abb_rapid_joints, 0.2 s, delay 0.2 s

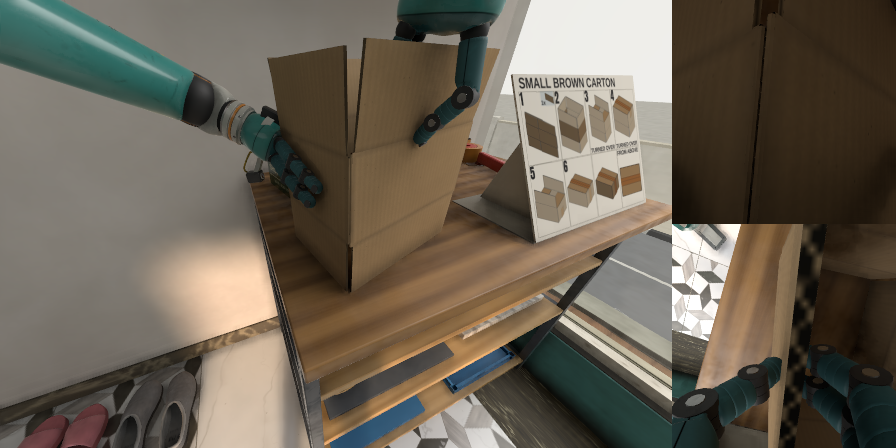R joints 91 52 -66 100 92 -91 23, 475 -111 208, 6 6 -100, 71 70 8, 0, tips 0 -8 145, 12 8 146, -12 5 146. L joints 88 32 -100 45 -1 66 -16, 561 -19 130, -18 -89 -43, 98 -20 -1, 126, tips 0 94 133, 12 -102 129, -12 -102 129. Torso joints 480. Base. Head -3 32. Camera 198 -4 256, 85 -4 -53, -5 -100 0
T_ROB_R: MoveAbsJ [90.9,51.9,-65.7,99.6,91.9,-90.8,22.6], vmax, fine, tool0;
T_ROB_R: g_MoveTo 0.0;
T_ROB_R: Set_thumb [0.0,-7.7,144.7];
T_ROB_R: Set_index [11.5,8.2,146.2];
T_ROB_R: Set_middle [-11.5,5.0,145.7];
T_ROB_L: MoveAbsJ [88.4,31.8,-99.8,44.6,-0.9,66.0,-16.2], vmax, fine, tool0;
T_ROB_L: g_MoveTo 126.1;
T_ROB_L: Set_thumb [0.0,93.8,133.1];
T_ROB_L: Set_index [11.5,-102.4,129.1];
T_ROB_L: Set_middle [-11.5,-102.4,129.1];
Set_torso [480.2];
Set_base [0.0,0.0,0.0];
Set_head [-3.0,32.0];

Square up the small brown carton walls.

T_ROB_R: MoveAbsJ [91.0,51.8,-65.6,99.5,92.0,-90.8,22.4], vmax, fine, tool0;
T_ROB_R: Set_thumb [0.0,17.0,130.2];
T_ROB_R: Set_index [11.5,-16.7,132.1];
T_ROB_R: Set_middle [-11.5,-7.9,138.8];
T_ROB_L: MoveAbsJ [93.5,31.2,-105.4,48.2,-5.8,59.8,-10.4], vmax, fine, tool0;
T_ROB_L: Set_thumb [0.0,94.3,133.1];
T_ROB_L: Set_index [11.5,-101.9,129.3];
T_ROB_L: Set_middle [-11.5,-99.3,132.1];
Set_base [0.0,-0.2,0.0];
